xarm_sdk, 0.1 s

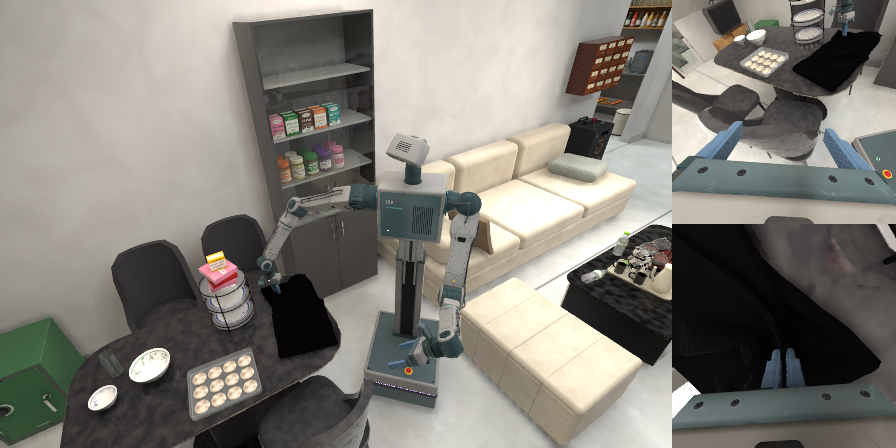R 201 -725 777, -1 20 -98, 4 -98 -20, 6. L 665 28 1059, 1 -83 -56, -94 19 -29, 110. Camera 1448 114 2162, -79 -28 -55, -28 96 -8
right.set_servo_cartesian([201.1, -724.6, 777.4, -168.7, -0.2, 2.3])
right.set_gripper_position(44)
left.set_servo_cartesian([664.8, 28.0, 1059.1, -152.9, -50.8, -123.0])
left.set_gripper_position(850)

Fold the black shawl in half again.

right.set_servo_cartesian([200.0, -725.3, 789.0, -168.8, -0.1, 2.1])
right.set_gripper_position(54)
left.set_servo_cartesian([665.0, 26.9, 1059.1, -152.9, -50.8, -123.1])
